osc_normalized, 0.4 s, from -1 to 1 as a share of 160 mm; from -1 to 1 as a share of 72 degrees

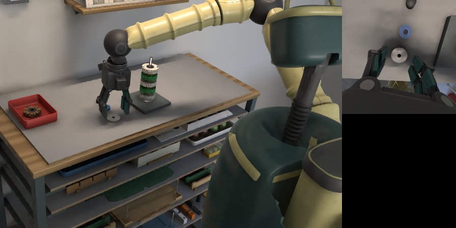R 593 221 54, 0 0 -100, 0 -100 0, 64. Camera -475 659 756, 73 -45 -52, -46 -88 12

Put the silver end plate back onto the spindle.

[0.004, 0.002, -0.021, 0.000, 0.000, 0.000, -0.14]
